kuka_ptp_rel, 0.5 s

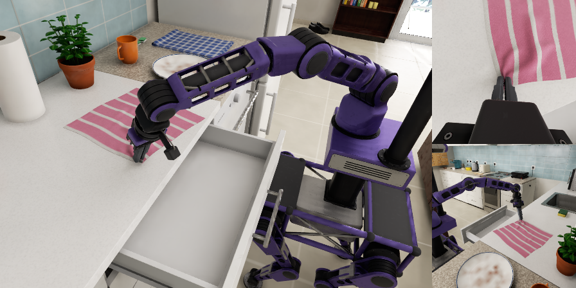R joints -52 60 -7 44 -20 69 81, 560 468 926, 40 -19 -90, -44 -90 -1, 3. Torso joints 66. Camera 191 965 1462, 24 -74 -63, -93 -35 6

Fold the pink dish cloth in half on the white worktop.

PTP_REL {A1 9.03, A2 -15.89, A3 7.48, A4 18.68, A5 5.92, A6 -10.50, A7 -14.82}
GRIP(2.9)
